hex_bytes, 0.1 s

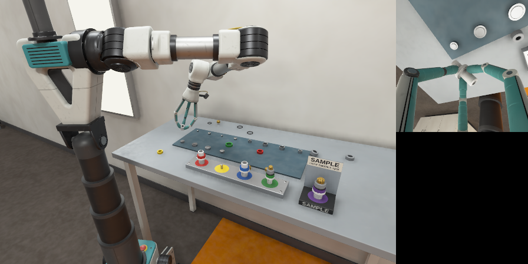R -109 437 1020, -34 94 7, -8 5 -100, 16, tips 0 -13 198, 12 9 199, -12 9 199. Base. Camera 561, -3 42 91, 100 8 0

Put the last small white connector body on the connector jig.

87F86A7D477880D897FEB800800800800800800800800800800800800
